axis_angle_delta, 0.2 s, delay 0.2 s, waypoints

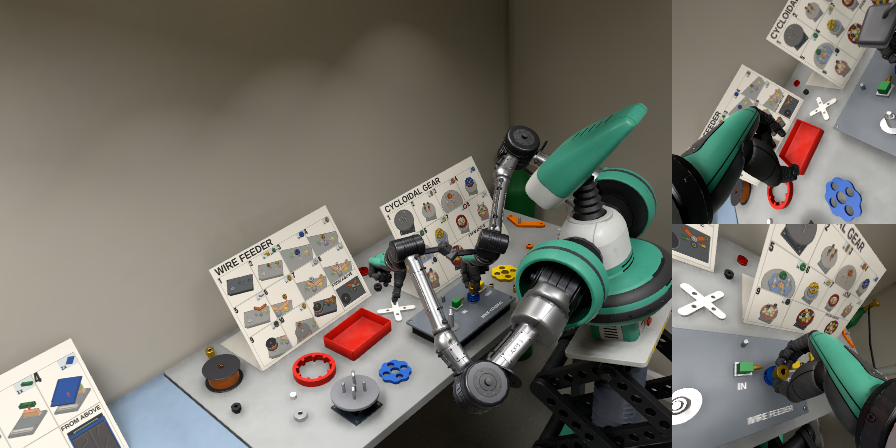R 355 60 91, 1 1 -100, 73 -69 0, 20, tips 14 29 125, 24 63 126, 6 65 126, -11 43 56, -22 42 51. L 454 306 205, 17 5 -98, -76 64 -10, 33, tips 15 -14 124, 15 -79 126, 7 -44 74, -10 -41 66, -21 -39 59. Base. Camera -352 1464 1169, 56 -68 -48, -81 -58 -12

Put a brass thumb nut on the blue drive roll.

right position: 0.0 -0.1 0.2; rotation: -0.01 0.00 1.00 42.7; gripper: 2.7; thumb: 0.1 -0.5 0.0; index: 0.0 0.3 0.0; middle: 0.0 0.3 0.0; ring: 0.1 -0.1 0.0; little: 0.1 -0.1 0.0
left position: 0.0 -0.1 0.1; gripper: 3.3; thumb: 0.0 0.0 0.1; index: 0.0 0.0 0.0; middle: 0.0 -0.1 -0.1; ring: 0.0 0.0 0.0; little: 0.0 0.0 -0.1
base: 0.0 0.1 0.0
